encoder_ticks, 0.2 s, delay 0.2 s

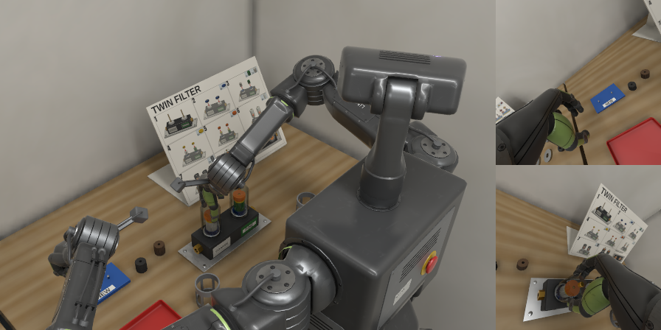R joints 100 12 -113 107 -117 89 -51, 462 -32 955, 0 1 -100, 87 -50 0, 42, tips 14 17 124, 24 75 125, 6 75 125, -10 41 57, -21 40 52. L joints 85 79 -84 126 62 -66 51, 443 317 1023, 0 0 -100, -100 1 0, 35, tips 15 -22 124, 24 -72 125, 7 -72 126, -10 -40 66, -21 -39 60. Torso joints 458. Base. Camera -261 610 1862, 53 -57 -62, -73 -69 1
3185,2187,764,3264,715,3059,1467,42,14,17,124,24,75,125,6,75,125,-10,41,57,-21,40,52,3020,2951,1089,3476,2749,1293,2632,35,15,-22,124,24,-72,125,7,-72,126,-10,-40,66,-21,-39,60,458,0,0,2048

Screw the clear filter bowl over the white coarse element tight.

3139,2051,794,2977,986,3251,1820,27,18,30,122,23,68,125,6,68,123,-10,42,56,-21,41,51,3019,2949,1088,3475,2747,1294,2633,36,15,-21,124,24,-72,125,7,-72,126,-10,-40,66,-21,-39,59,459,0,0,2048
